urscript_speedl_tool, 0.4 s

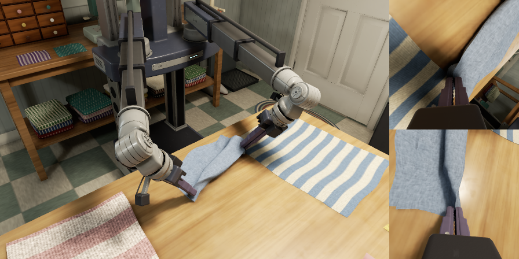R -7 589 525, 48 84 27, 75 -23 -62, 2. L 163 586 715, -54 82 16, -84 -52 -16, 3. Camera 1417, 0 60 80, 100 -1 0

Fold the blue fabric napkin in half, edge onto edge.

speedl(in_tool([0.002, 0.003, -0.007, 0.34, 0.10, 0.29]), a=5) # right
rq_move(185) # right
speedl(in_tool([0.000, 0.000, 0.000, 0.00, 0.00, 0.00]), a=5) # left
rq_move(238) # left
